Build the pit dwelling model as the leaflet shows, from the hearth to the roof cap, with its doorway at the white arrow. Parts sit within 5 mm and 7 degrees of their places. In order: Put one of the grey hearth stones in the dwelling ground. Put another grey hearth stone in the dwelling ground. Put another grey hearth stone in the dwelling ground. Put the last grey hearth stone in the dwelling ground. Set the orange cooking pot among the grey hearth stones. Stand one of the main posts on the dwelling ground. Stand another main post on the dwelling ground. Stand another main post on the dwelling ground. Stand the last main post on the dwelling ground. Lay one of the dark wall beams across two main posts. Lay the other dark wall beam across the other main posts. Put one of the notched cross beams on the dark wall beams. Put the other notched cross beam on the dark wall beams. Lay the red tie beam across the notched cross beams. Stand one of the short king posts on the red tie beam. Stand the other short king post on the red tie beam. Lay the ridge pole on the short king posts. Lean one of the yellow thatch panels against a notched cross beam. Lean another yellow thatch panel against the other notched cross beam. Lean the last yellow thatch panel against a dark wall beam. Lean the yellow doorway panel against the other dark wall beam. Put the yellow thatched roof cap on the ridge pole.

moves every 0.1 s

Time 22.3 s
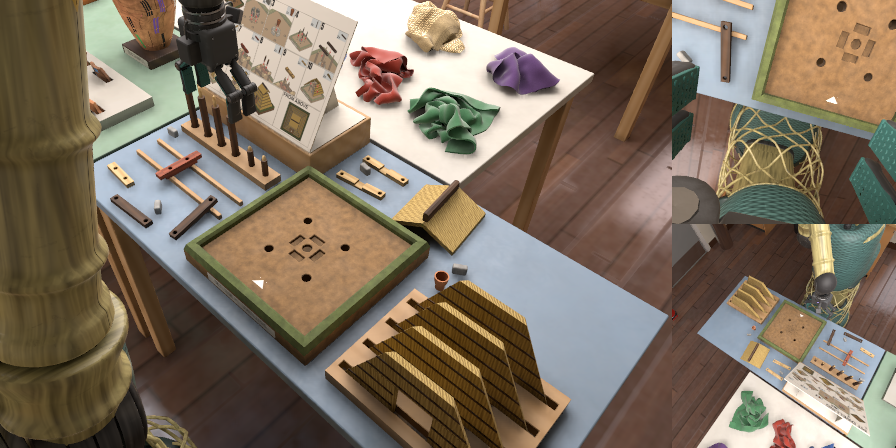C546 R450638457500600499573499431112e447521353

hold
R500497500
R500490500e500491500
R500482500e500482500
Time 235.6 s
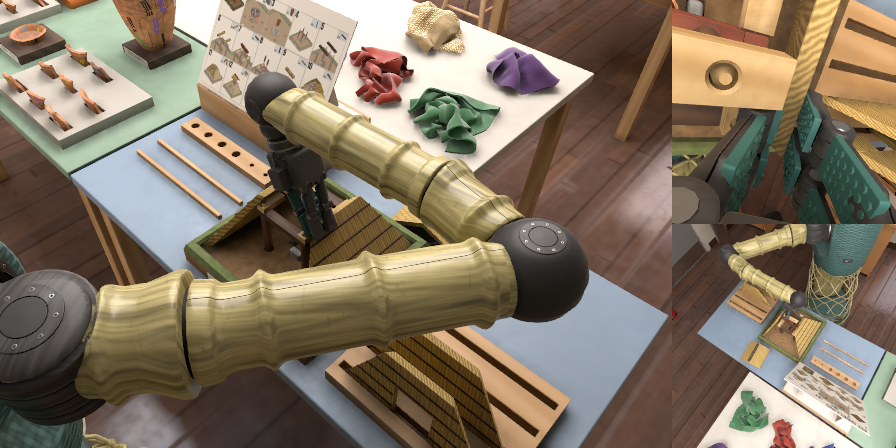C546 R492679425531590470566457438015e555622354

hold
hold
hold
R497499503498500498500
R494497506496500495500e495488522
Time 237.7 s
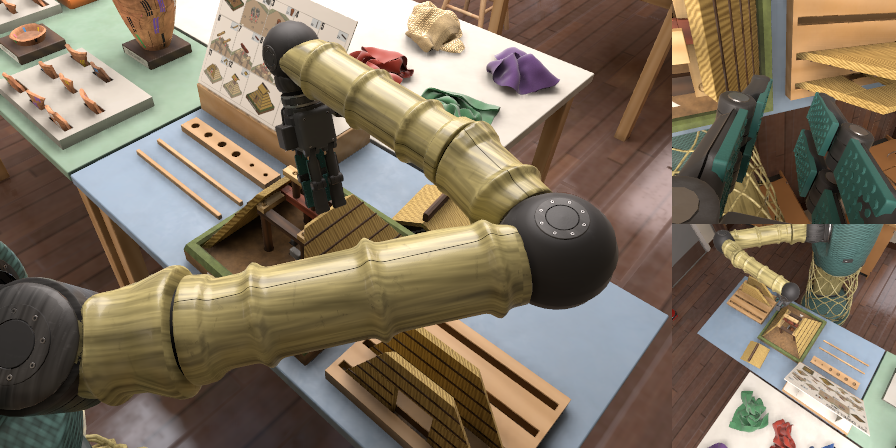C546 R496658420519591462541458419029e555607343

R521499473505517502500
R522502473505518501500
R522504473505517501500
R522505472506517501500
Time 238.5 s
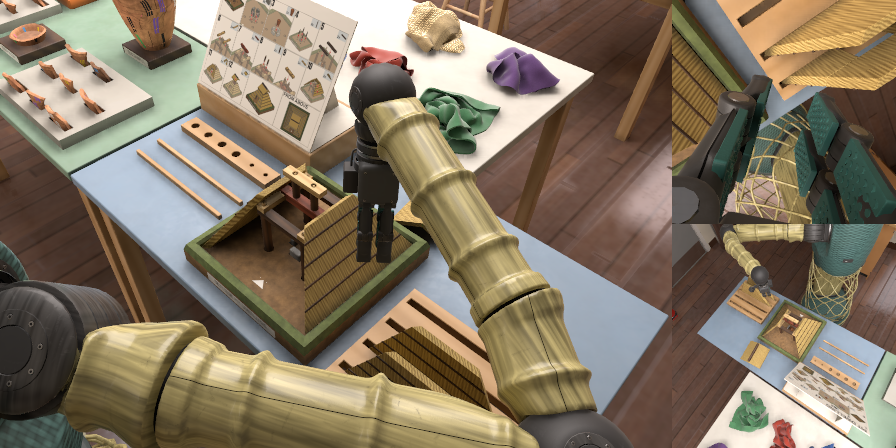C546 R515660397499597474498474403029e553632299

R522505473505517499500
R522505474506517499500
R522506474506517498500e481517456
R522506473505518497500e480506455
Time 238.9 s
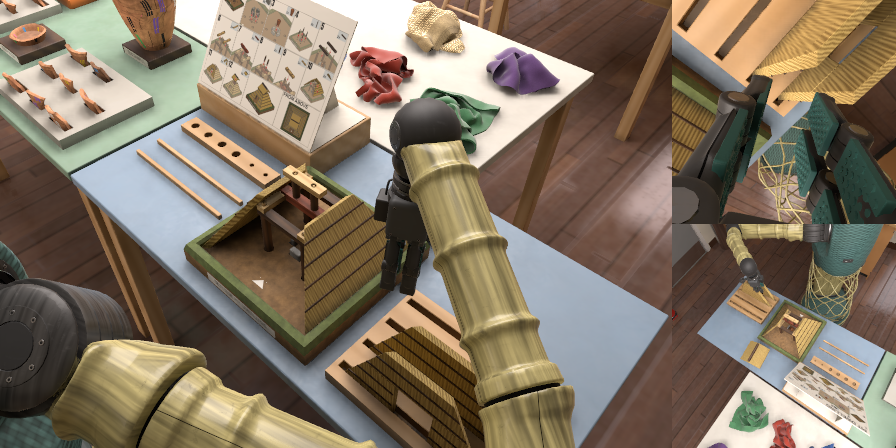C546 R526664384494599485470484406029e546642279

R522506472505517497500e478499455
R522506473505517497500e477495456
R522507474505517496500e475489455
R521509475505517496500e474487457
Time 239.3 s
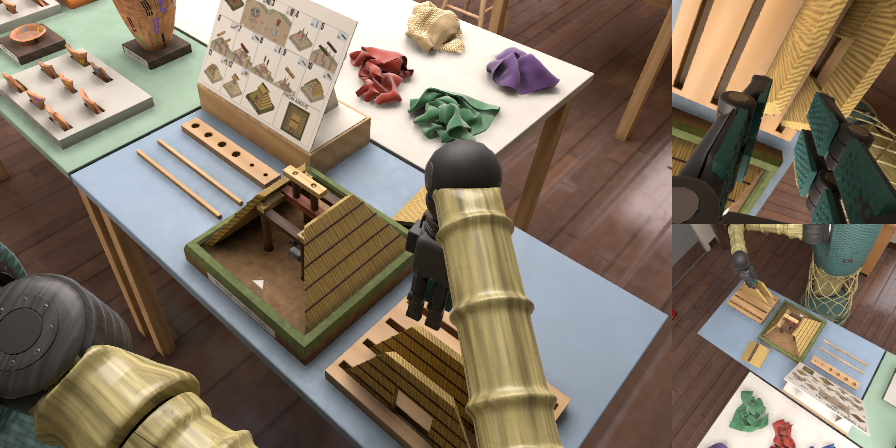C546 R536667372496600494446493416029e536640259

R518510478504515496500e477492466
R513512483503512497500e482501476
R507508492502507498500
R502502498
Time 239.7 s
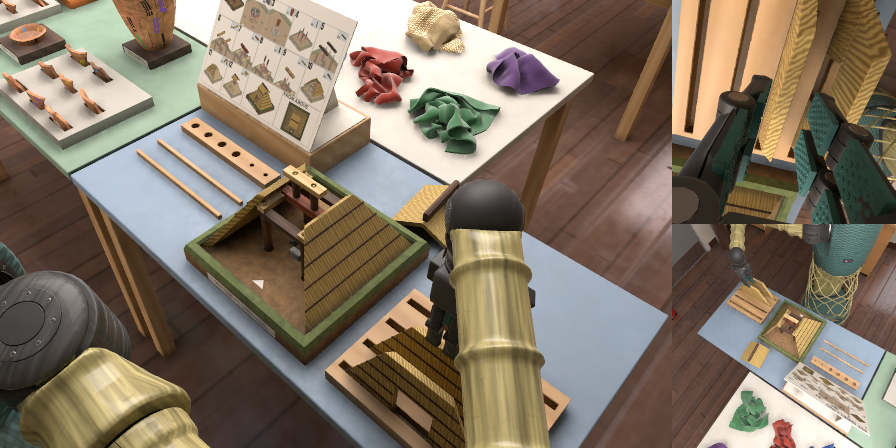C546 R542671365499600499431499427029e528639249

hold
hold
R499507500
R499515500
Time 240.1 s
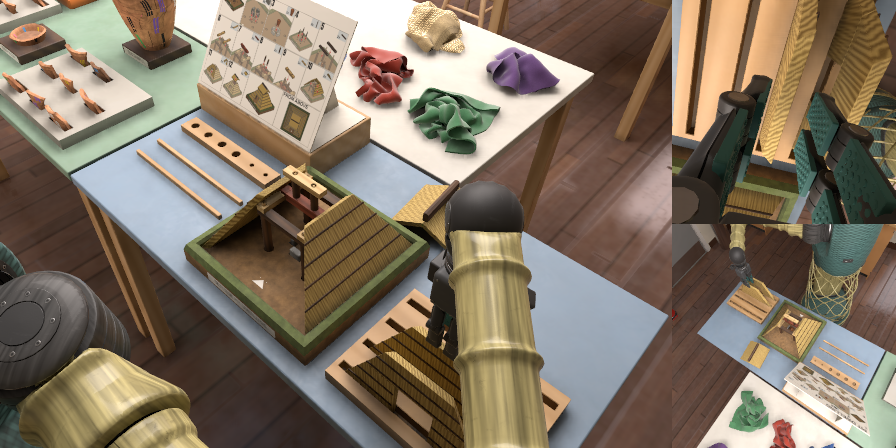C546 R542672365500600499431499427029e528639248

R499518500499500500500
R498517500
R499514500
R499511499
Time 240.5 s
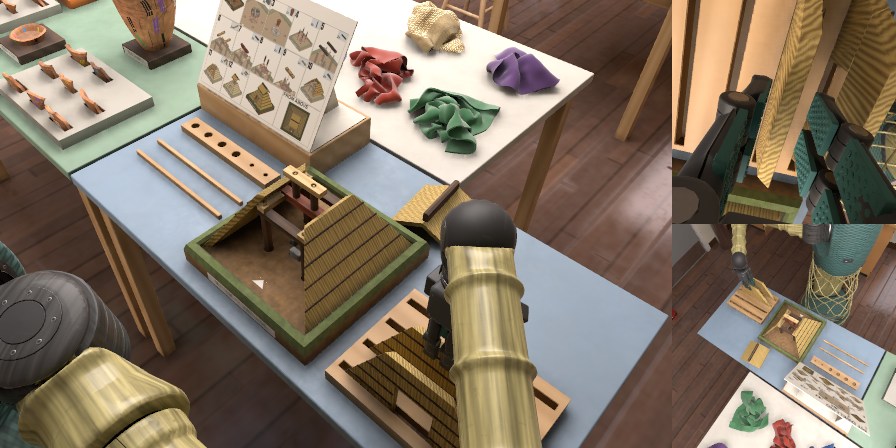C546 R541680365500600498431498427029e527639247

R499507500
R499504500
R500502500
hold
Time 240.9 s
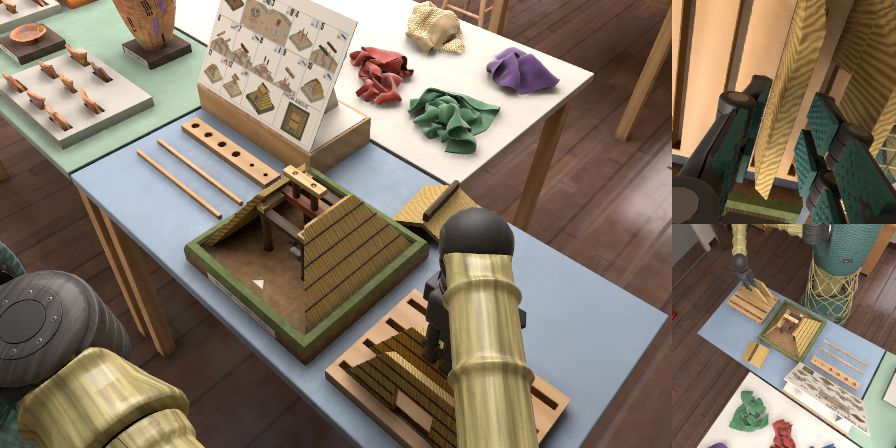C546 R541682365500600498431499427029e527639247

hold
R499499501500500500477
hold
hold
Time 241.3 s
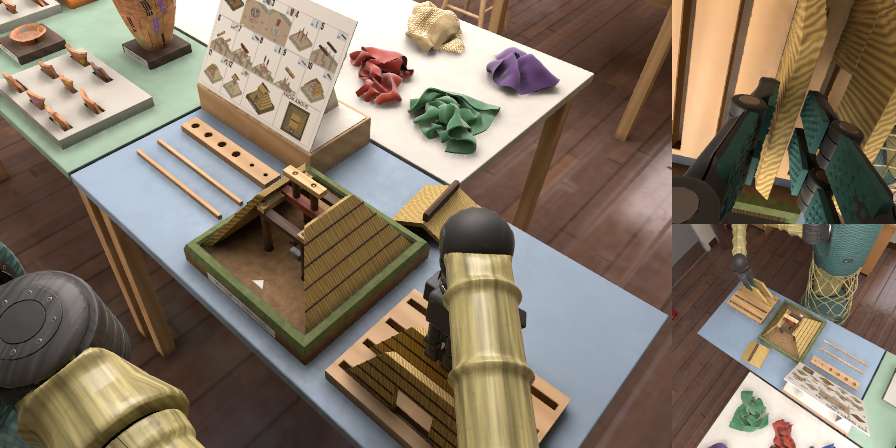C546 R541682365500600498431499427011e527639247

hold
hold
hold
R500490500
R499481501500499500500
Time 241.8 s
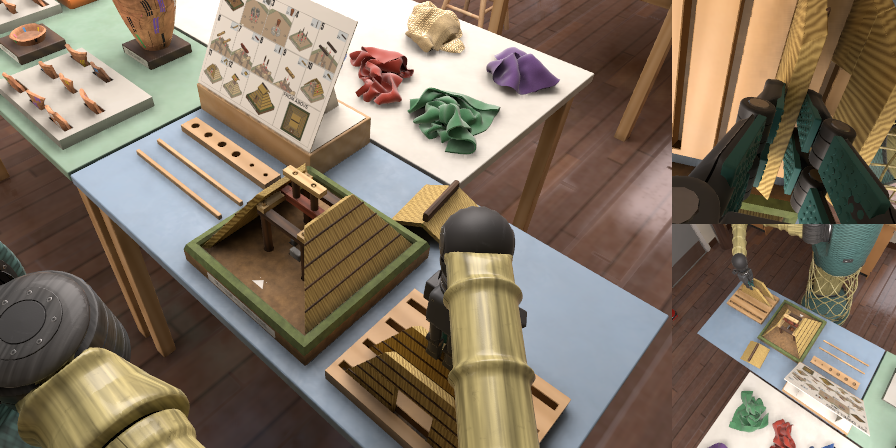C546 R542681365500600498431499427011e527639247

R497476506500493501500
R494475513499486501500
R492479519499480501500
R492484523499479500500
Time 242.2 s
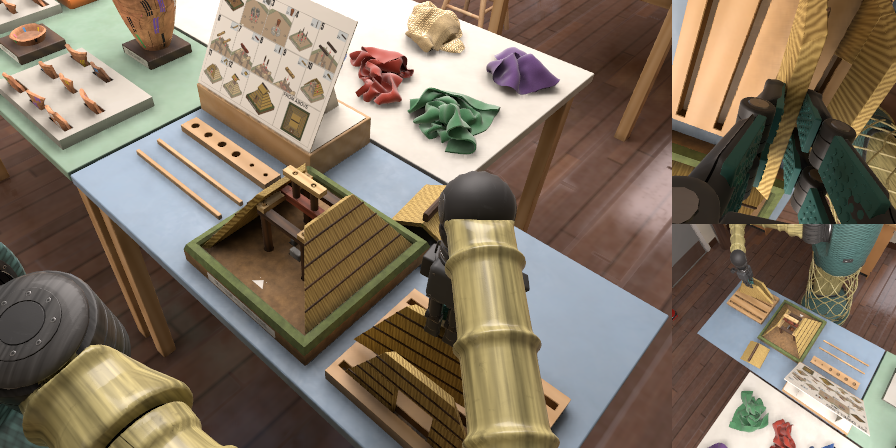C546 R540672369499600498442498418011e532637253

R491486524499479500500
R490486525499479501500
R490487525498478501500
R490487525498478500500
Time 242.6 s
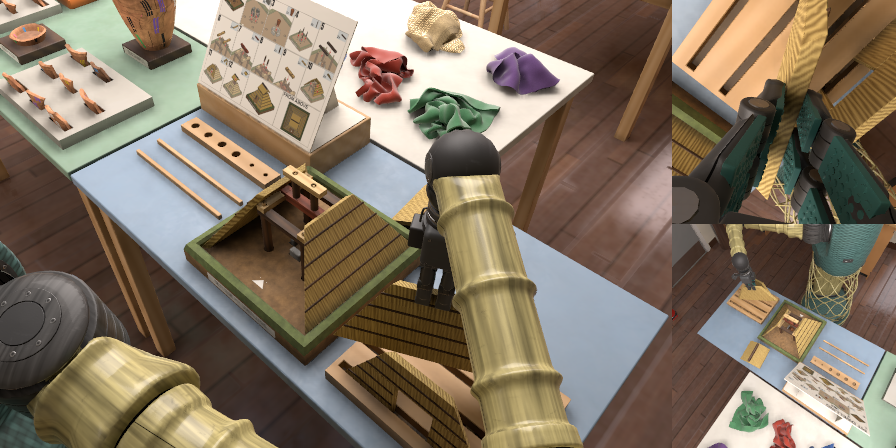C546 R536665380499600495476495403011e540634266

R490488526499479500500
R490488526499479500500
R489488525499479500500
R489488525499479500500
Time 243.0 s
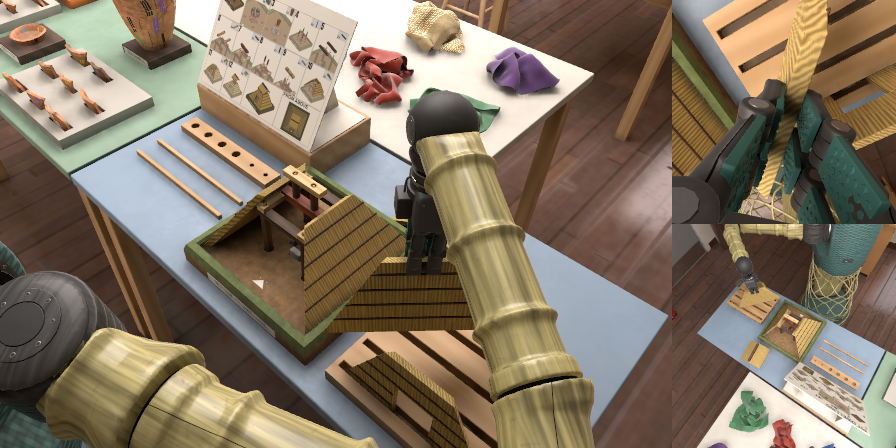C546 R532660392501600493508493401011e547632280

R490488525499479500500
R490488525499479500500
R490488526499479499500
R490488526499479499500
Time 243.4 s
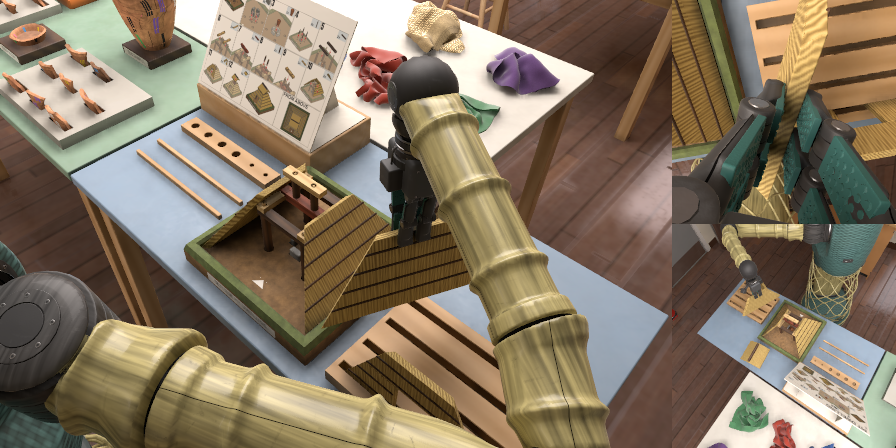C546 R528655403503600492540491409011e552628294

R490489525499479499500
R490488525499479499500
R490488525499479499500
R489488526500479499500
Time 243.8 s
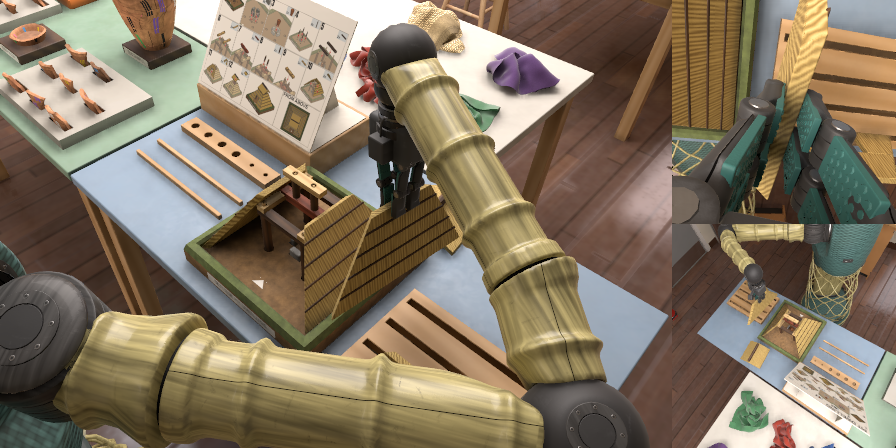C546 R524650414507599491566489426011e556625308

R489488526500478499500
R490488525499478499500
R490488525499479499500
R490488525500479499500
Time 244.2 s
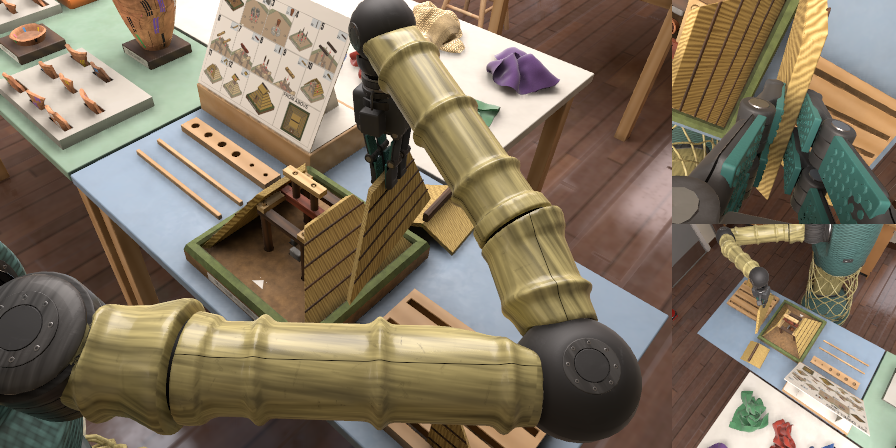C546 R520646425511599493587487452011e557621321

R490488525500479499500
R489488525500479498500
R489489526500479498500
R490488526500479499500
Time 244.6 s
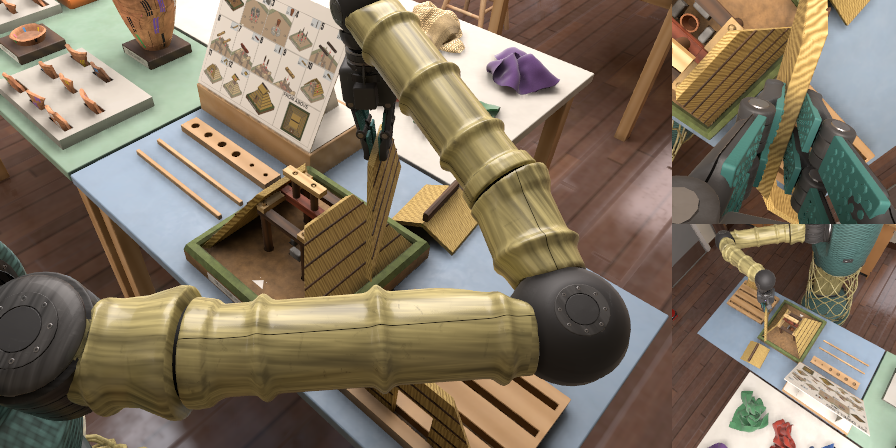C546 R516641436514599497597485482011e557617333

R490488526500479499500e498495527
R489489525501479498500
R489490526501479498500
R489490526501479499500
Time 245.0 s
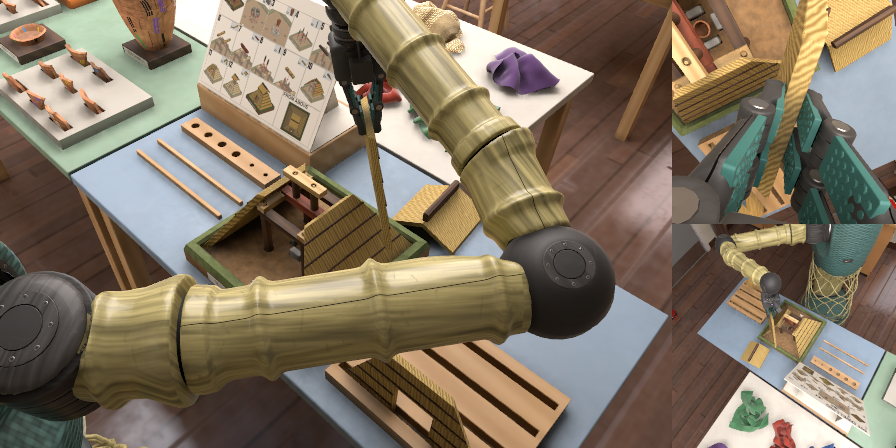C546 R512636448516599502598484513011e556614345

R489493527500478499500
R490497527501478498500
R489502527501479498500e497501520
R489508524501479499500
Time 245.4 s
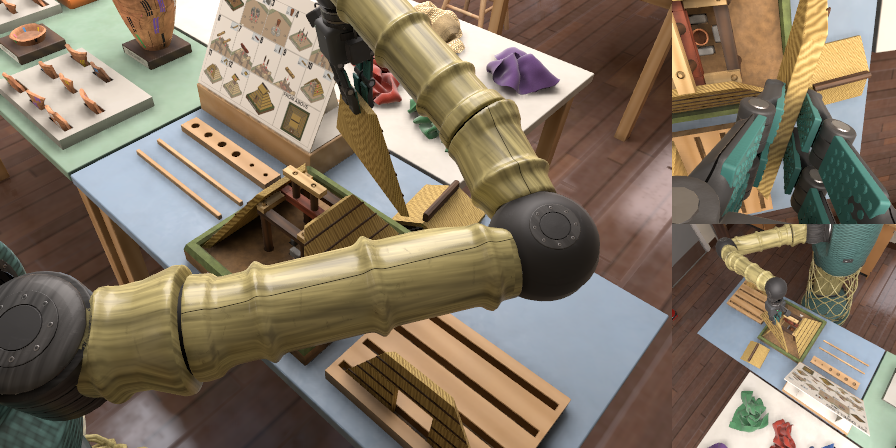C546 R508635458517598507589482541011e554612354

R491516519501479499500
R494523513502480499500
R497533507502483499500
R498541502501488499500e503515492
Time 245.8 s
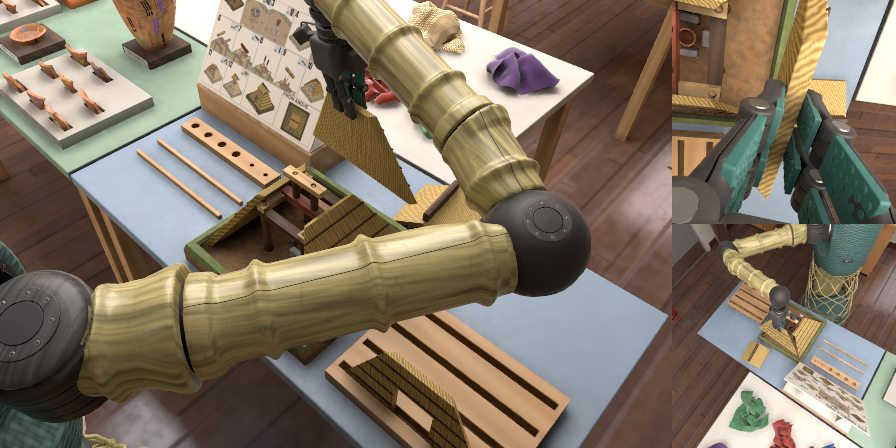C546 R505643466515598513573480566011e554615356

R499548499e503518492
R499552498500499500500
R499544498
R499531499
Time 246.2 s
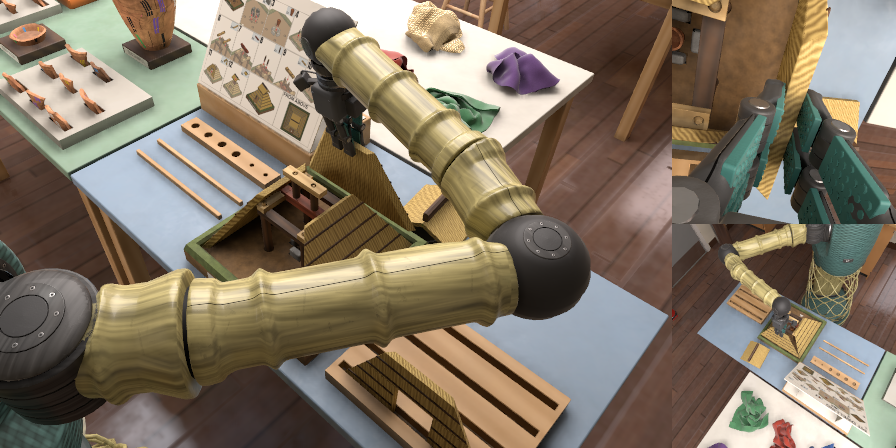C546 R505666466514598515567480571011e555621353

R499515499500500500500
R499504499
R499499499
hold
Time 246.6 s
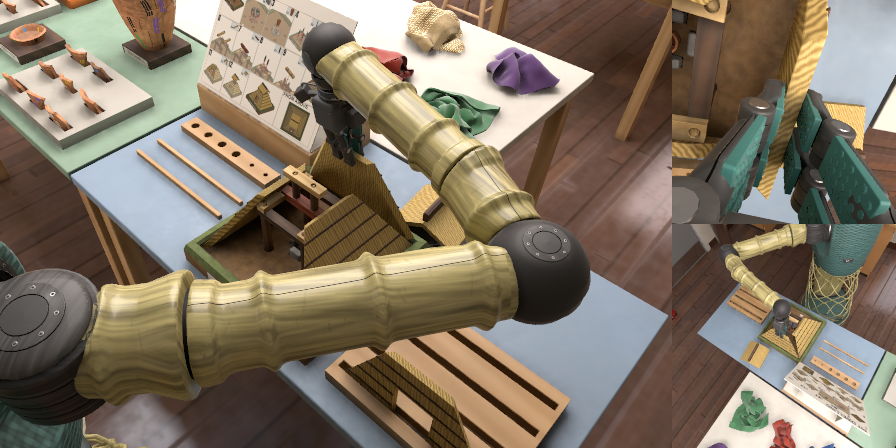C546 R505670466514598515567479571011e555622353

hold
hold
R499504501
R499508501
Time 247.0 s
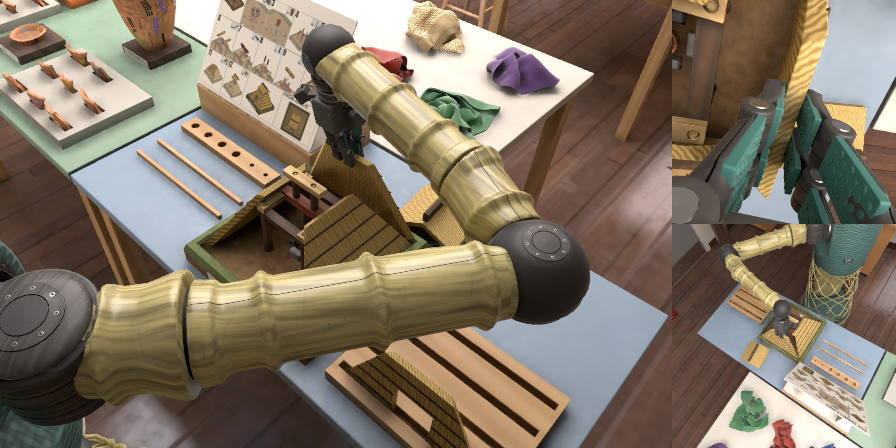C546 R505672466515598514567479571011e555622353

R498510500501500500500
R498509499
R497508498502500498500
R496506496503500497500
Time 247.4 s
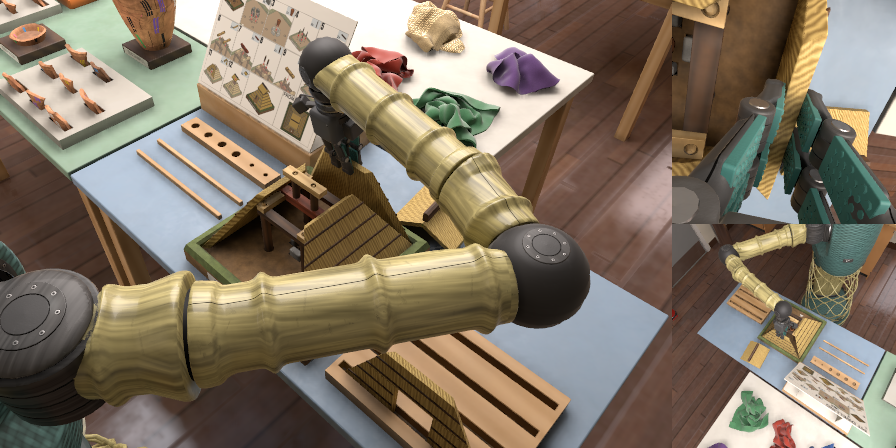C546 R504676466516597517567477571011e556623352

R492505492505500495500
R489506489508500493500e502506490
R488507488509500492500e502507490
R489507489508500492500e502506492
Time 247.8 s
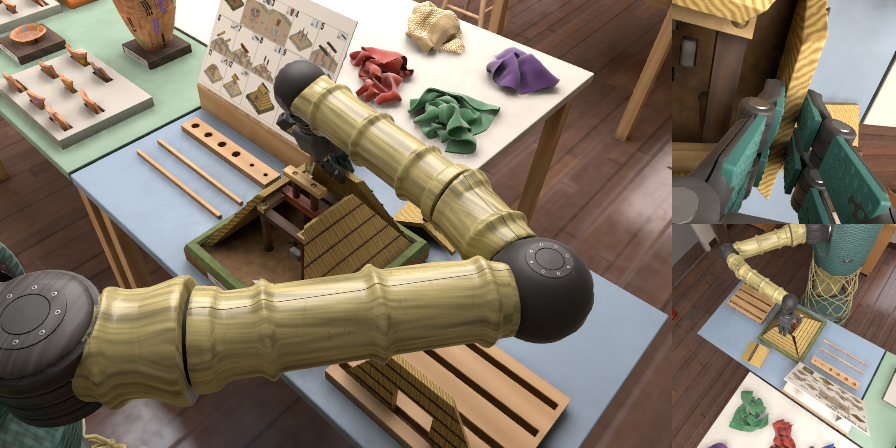C546 R500678461527592528563461567011e556625349

R491507491506500494500
R493506493505500495500
hold
R499503499
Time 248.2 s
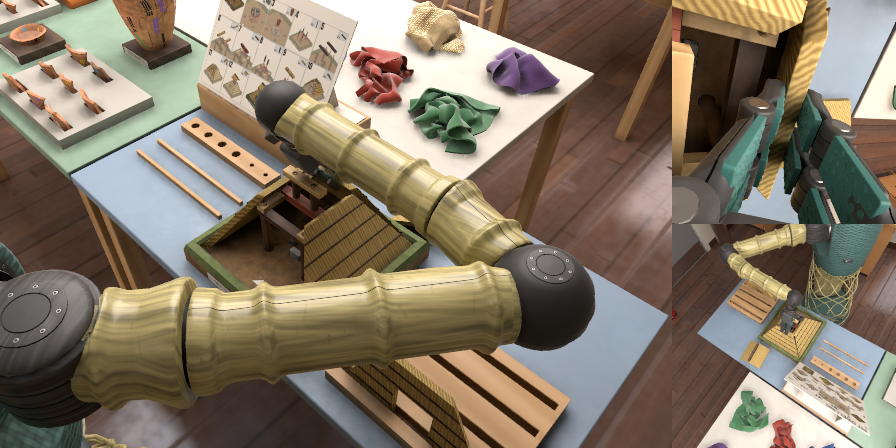C546 R497679459532588534561453564011e556626347

hold
hold
R500500500500500500500
hold
hold
hold
R499499500
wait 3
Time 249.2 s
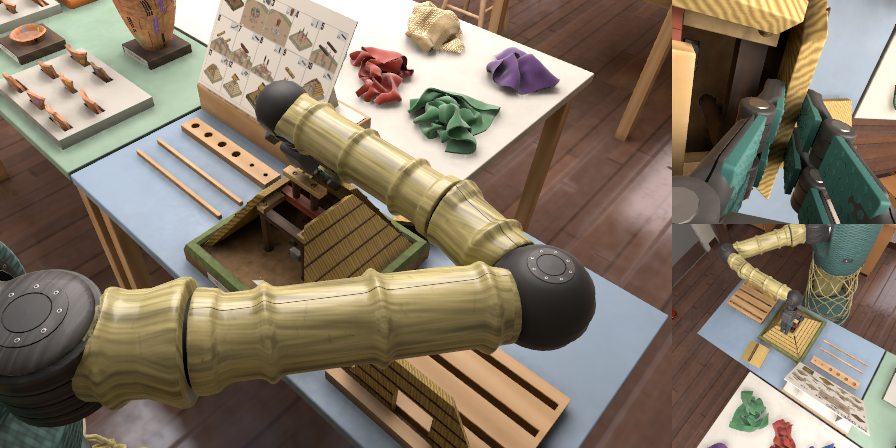C546 R497679459532589534561454564011e556626347

R499499500500500500515
R500500500500500500509
R500500500
hold
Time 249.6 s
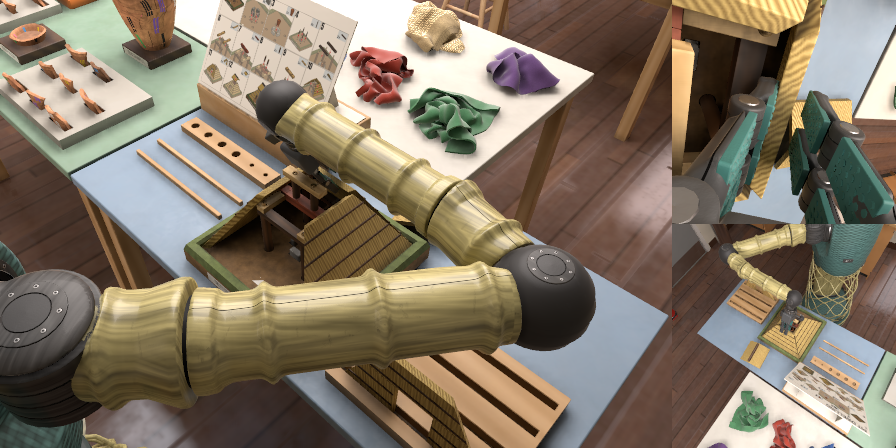C546 R497679459532589534561454564021e556626347

hold
R498499498497500502500
R496497496493500505500
R495496496492500506500
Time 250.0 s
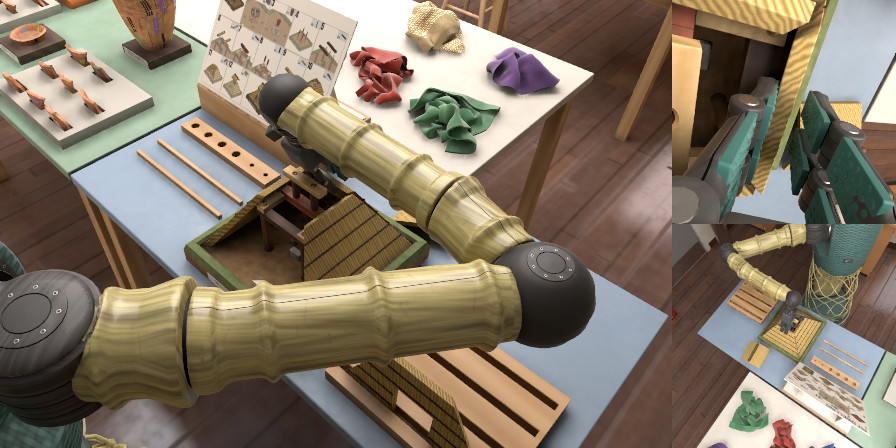C546 R496679457527592528563461567021e556625348

R496497496494500505500
R496495496497500503500
R497491496
R497492497
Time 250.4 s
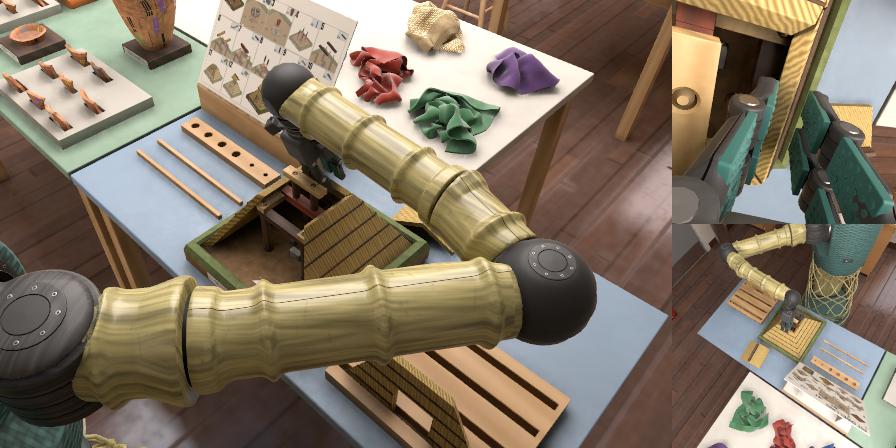C546 R495677456524594524564466569021e556624348

R498496499
hold
hold
R500497500
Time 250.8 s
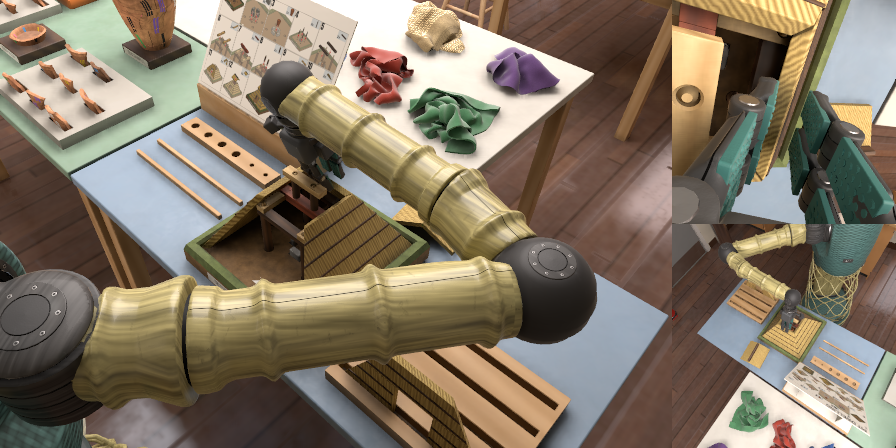C546 R495676456524594524564466569020e556624348

R500483499499500501500
R500468497499500501509
R504460486498500502500e501493488
R509461472497500503500
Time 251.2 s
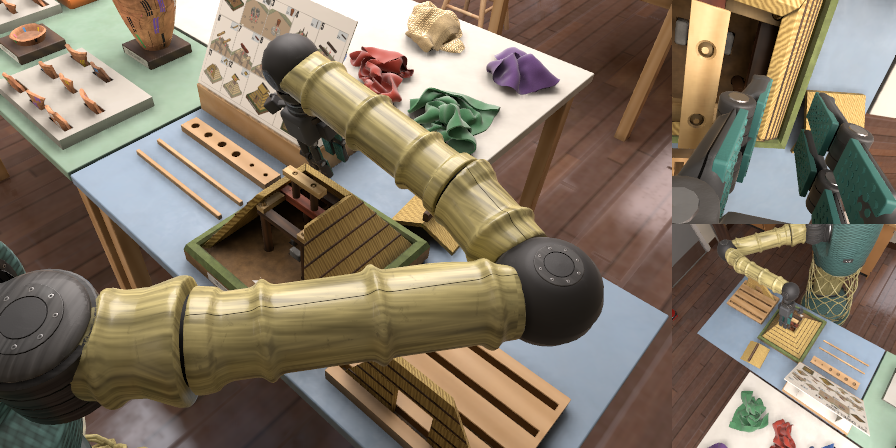C546 R496662452522595522565469569029e557621345

R515473460496500503500
R518486452496500503500
R518497448496500503500
R518503447496501503500
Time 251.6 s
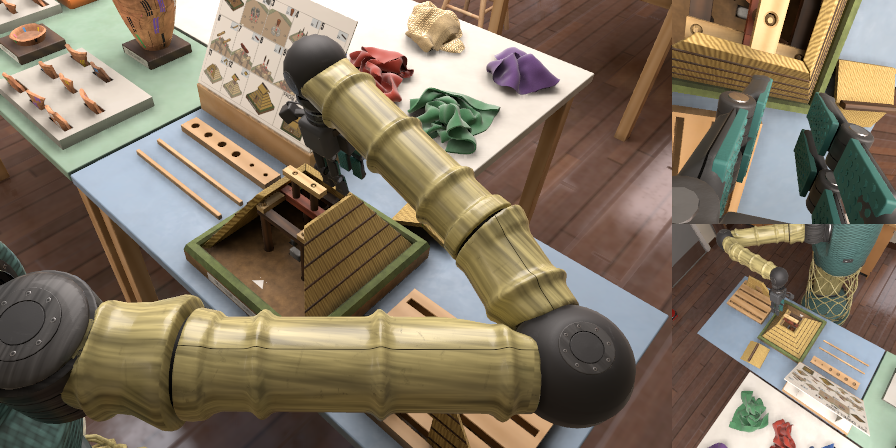C546 R503657434518597518566475571029e557622324

R518506448496501503500
R518507448496500504500
R518508448496500504500
R518508448496500503500e484510439
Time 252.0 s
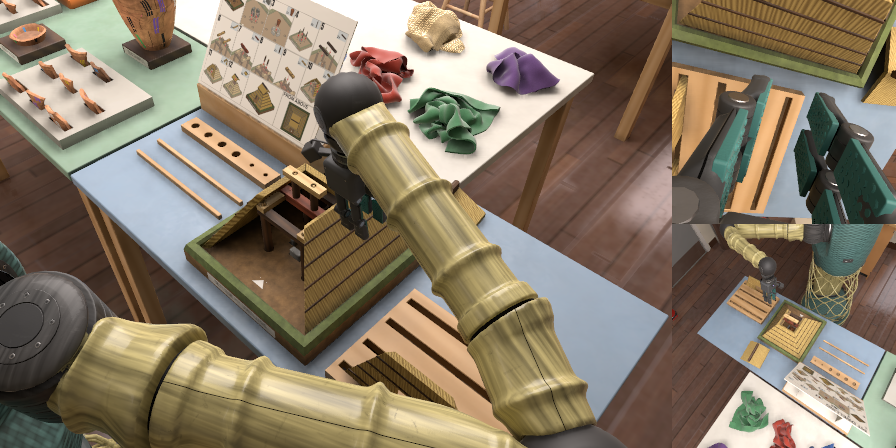C546 R512660408512598513568482571029e553628296

R518507448495500503500
R518507448495500503500
R518507449496500503500
R518507448496500503500
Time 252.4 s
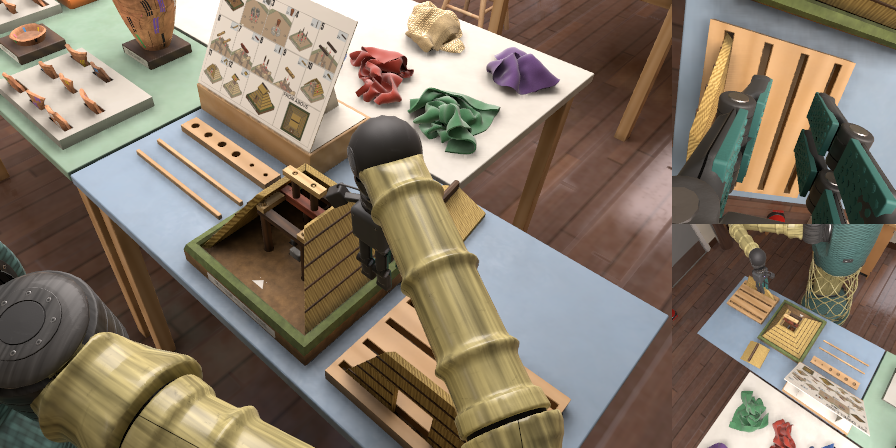C546 R520663386507599508568490572029e543633270

R518507448496500503500
R518508448496500503500
R518510449496500503500
R517511452496500503500
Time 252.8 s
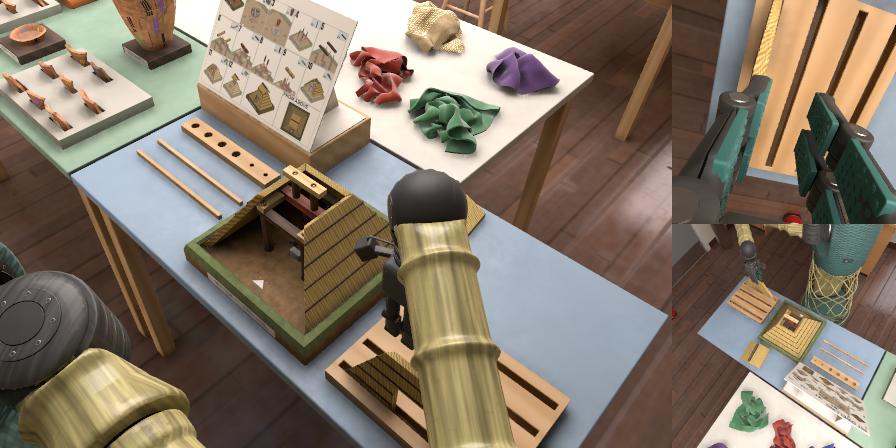C546 R527667363502600503568497573029e527638247

R513513462496501502500e470491465
R509513473497501501500e477479475
R504507487498500501500e489485488
R501502496
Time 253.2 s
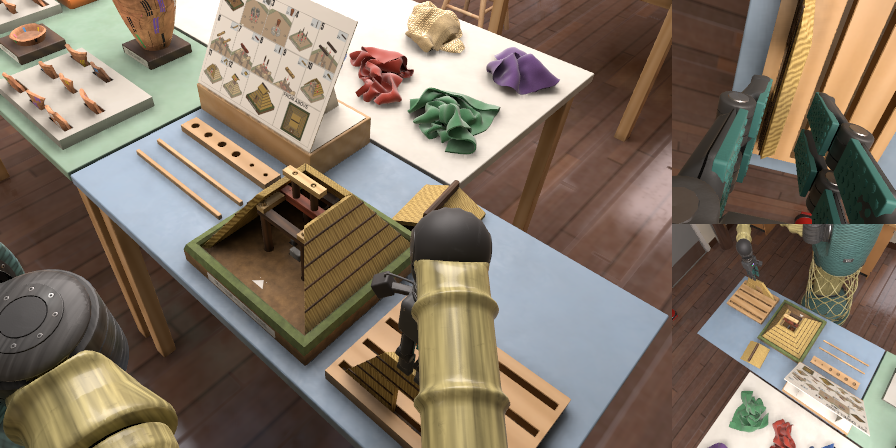C546 R531671354500600500569501572029e517634236

hold
hold
R498511501500500499500
R498521502
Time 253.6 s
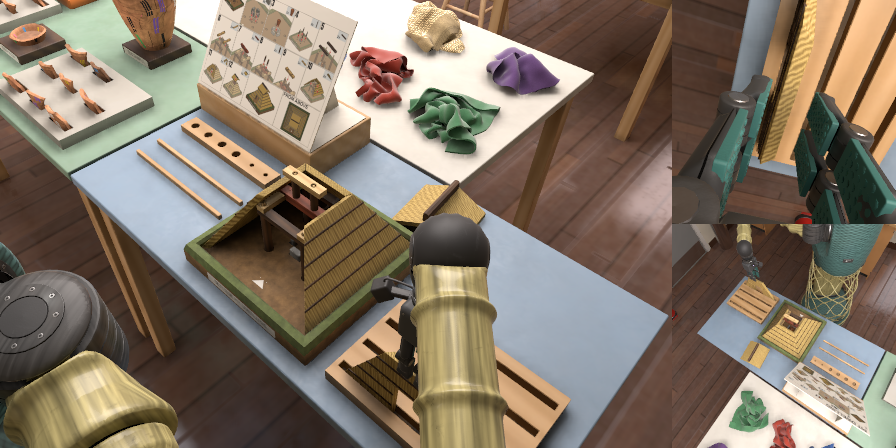C546 R531674354500600499569500572029e516634236

R499521501
R500517500
R499511500
R499507500
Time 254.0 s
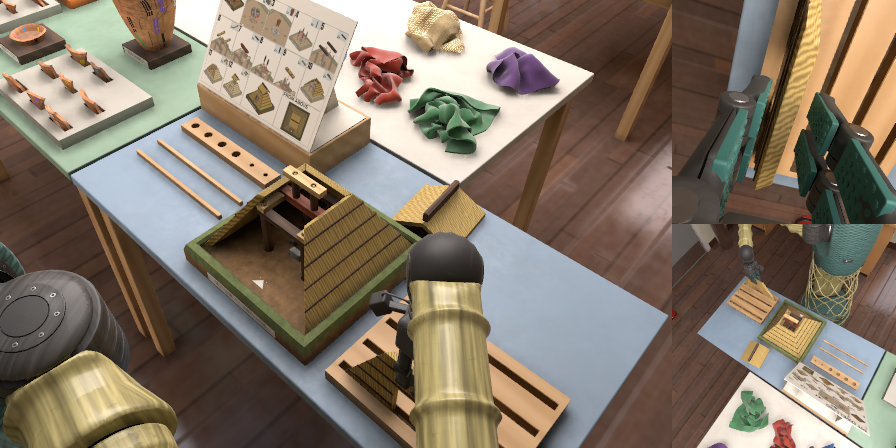C546 R531681354500600499569500572029e516634235

hold
hold
hold
R499500501500500499477
hold
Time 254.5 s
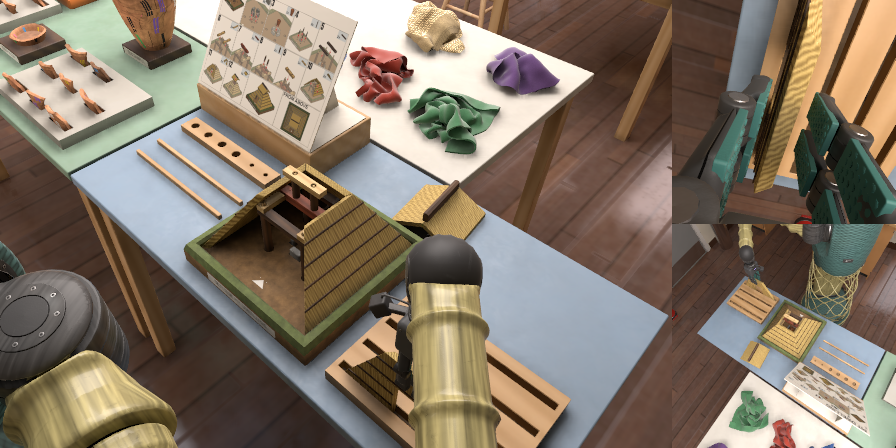C546 R531682354500600499569500572029e516634235

hold
R500499500
hold
hold
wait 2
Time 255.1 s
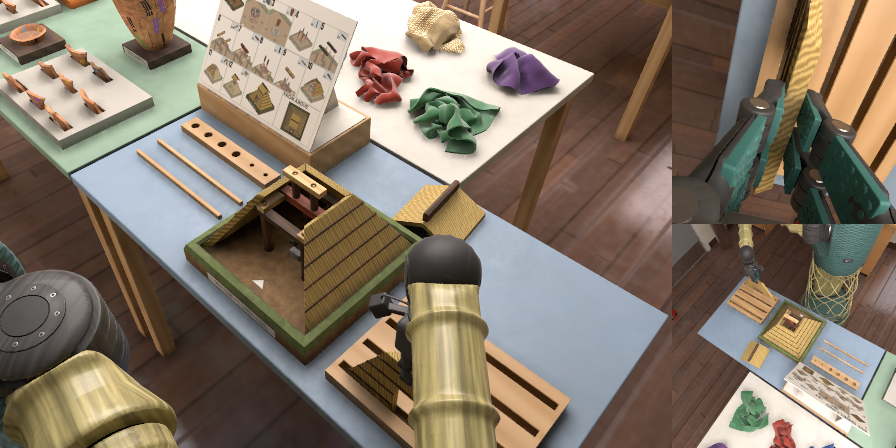C546 R531682354501600499569500572011e516633235

R499489500
R499478500
R498465502499500501500
R496455504e511486511
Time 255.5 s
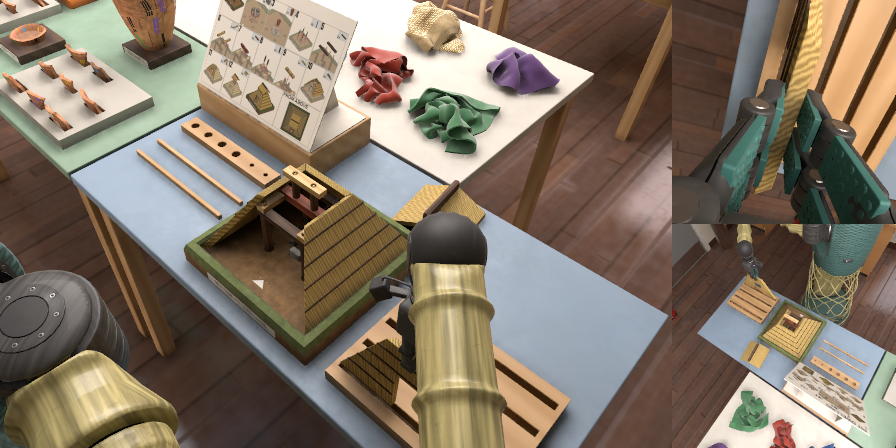C546 R530670354500600499569501572011e517633236

R489455513498500502500
R480460522498500502500
R472470531498500502500
R467479536498500502500
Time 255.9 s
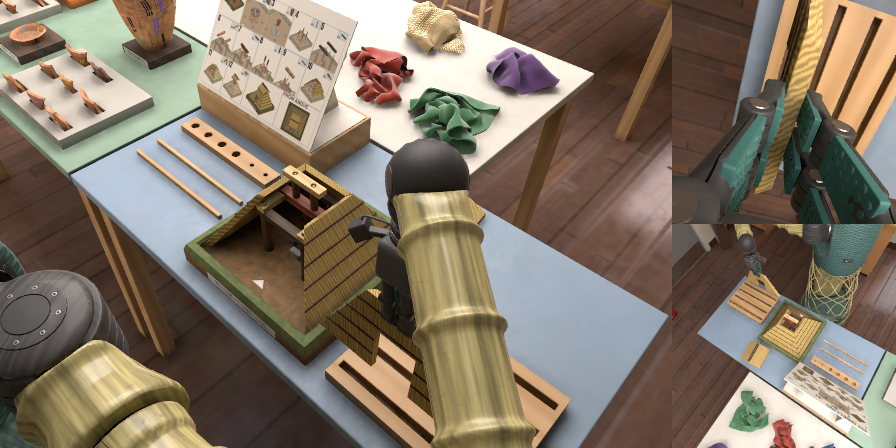C546 R521655364498600497569504572011e528628248

R464487539497500502500e536485550
R462492540497500503500
R461496541498500503500
R461497541498500503500
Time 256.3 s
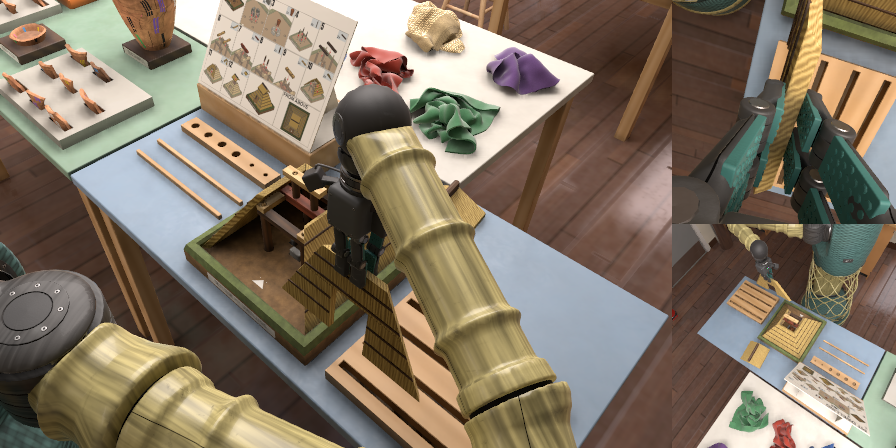C546 R507652379495600493569508572011e543624271

R462498540
R462497540498500502500
R460497541498500503500
R461497541498500503500
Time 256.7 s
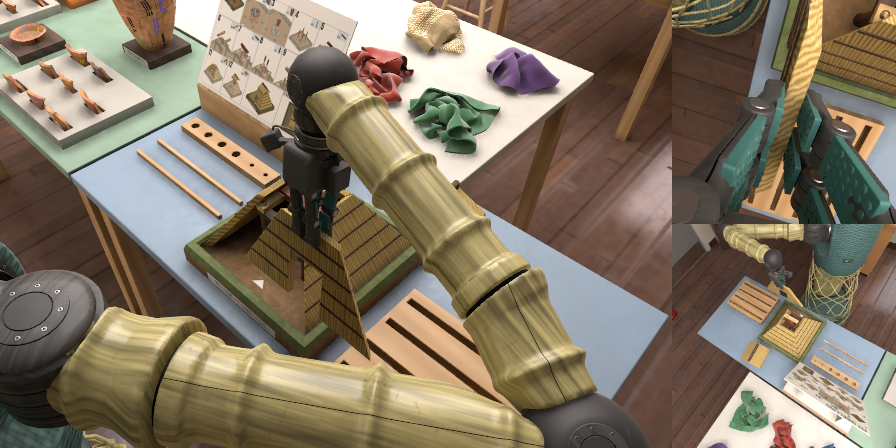C546 R489651399492599489568513572011e554624302

R462499540498500503500
R462501540
R462506539499500502500
R463514538498500502500
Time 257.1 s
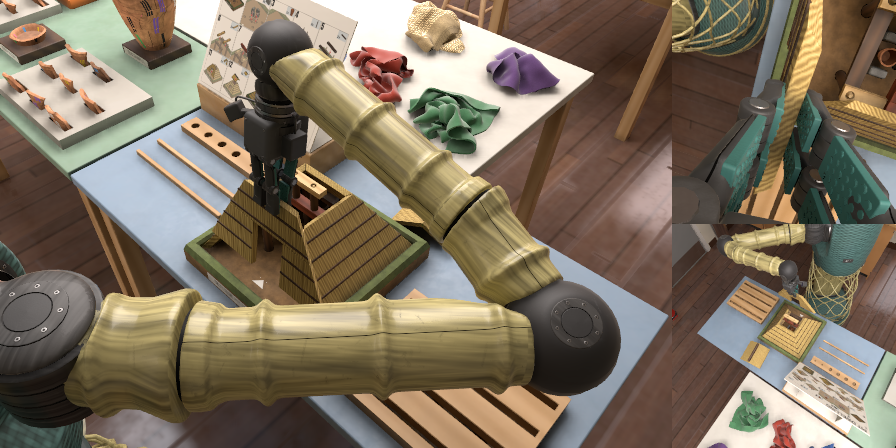C546 R473653416489598486568517571011e557624333

R470527531498500503500
R478538522499500503500e497513531
R488538511e497514514
R495531504500500501500e499510503
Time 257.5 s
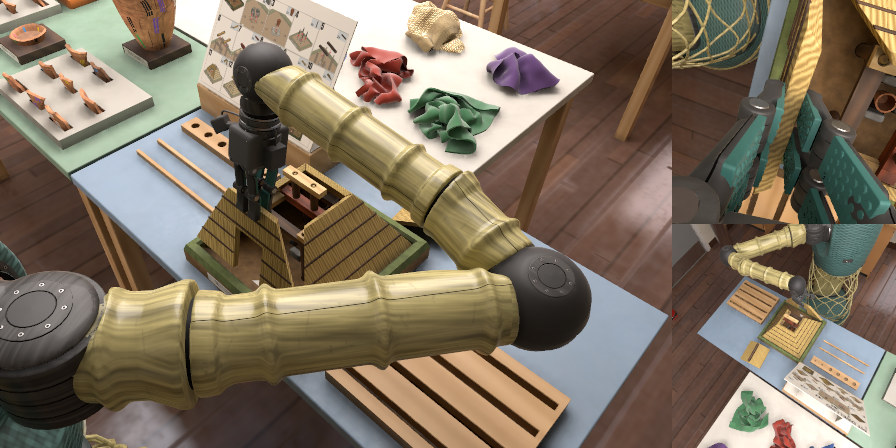C546 R466666424486598484567521571011e556628348

R499518500e500506497
hold
R500500500
hold
hold
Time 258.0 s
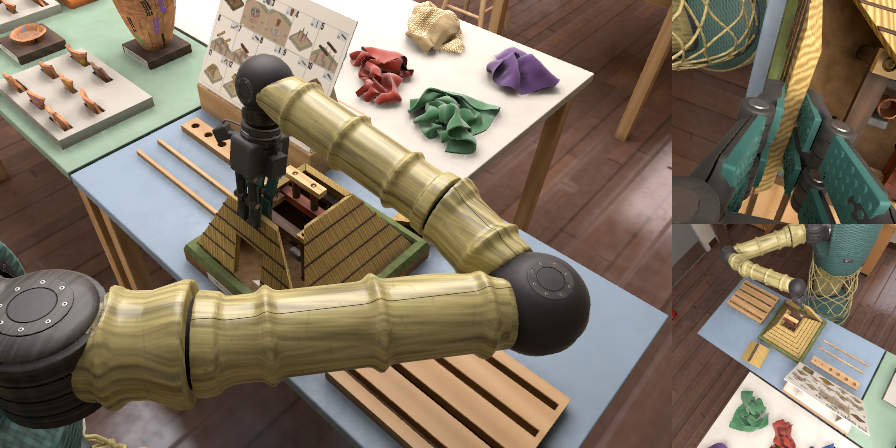C546 R465670425486598484567521571011e556630348

hold
hold
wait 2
R500503500
R500507500
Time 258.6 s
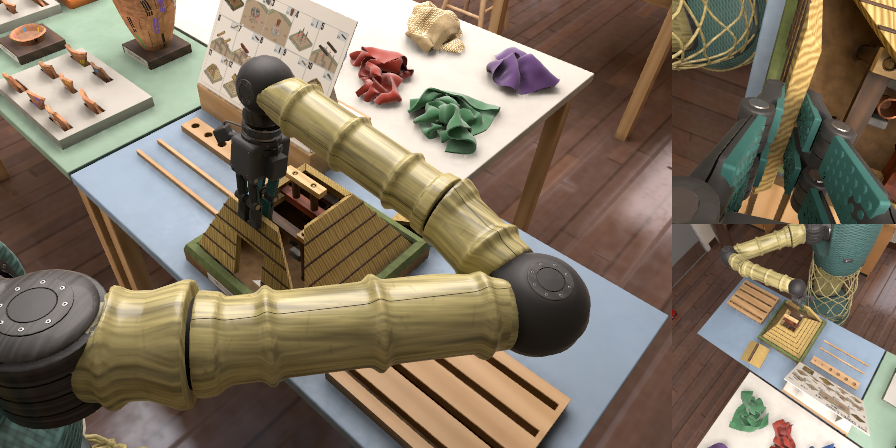C546 R466671425486598484567521571011e556630347

R500510500499500500500
R501510501
R501508503499500502500
R503506504497500503500
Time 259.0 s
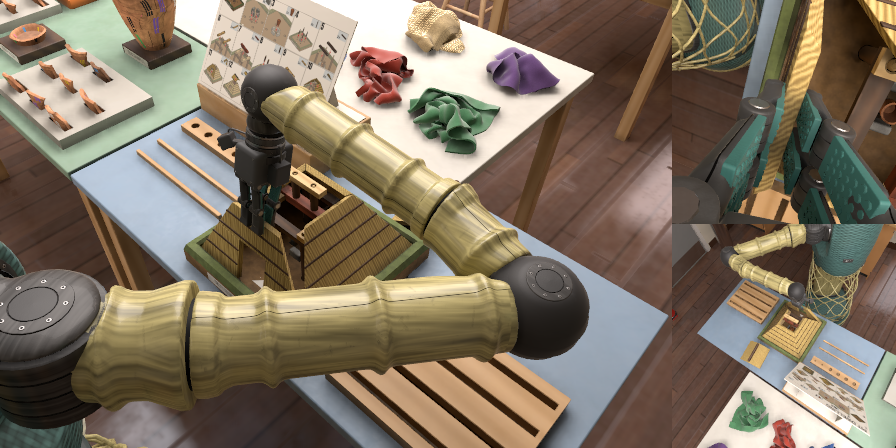C546 R466675425485597483567523571011e556631347

R506506507495500505500
R509506510493500507500
R511507512492501508500
R510508512492501508500
